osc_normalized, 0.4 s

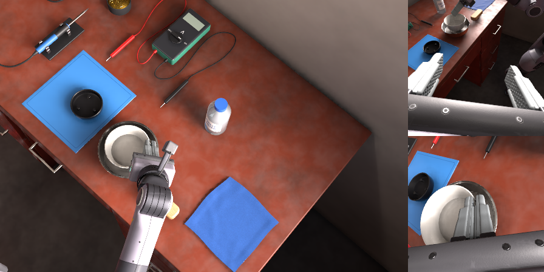R 436 -399 75, 77 5 -63, -15 -96 -25, 4. L 425 88 255, -18 -87 -46, -92 31 -22, 94. Camera 40 -419 1238, 34 -9 -94, -6 -100 7

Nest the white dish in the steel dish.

[0.008, -0.003, -0.108, 0.000, 0.000, 0.000, 0.62, 0.000, 0.000, 0.000, 0.000, 0.000, 0.000, -1.00]
